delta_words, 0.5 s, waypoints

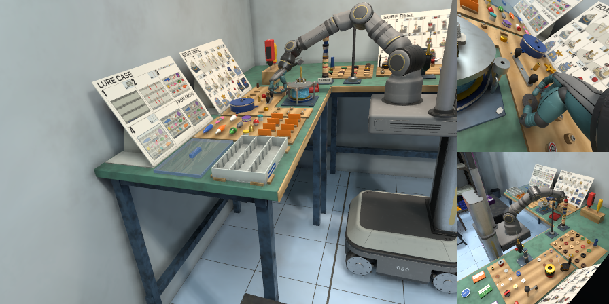R 190 405 1477, 6 98 -20, -96 0 -28, 15, tips 14 19 91, 15 57 92, 5 37 55. Base. Camera 1223, -5 42 91, 99 11 0

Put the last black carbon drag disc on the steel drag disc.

R right 39 up 101 near 35 cw 21 close 3t499502498i500496499m500501501 B500500500
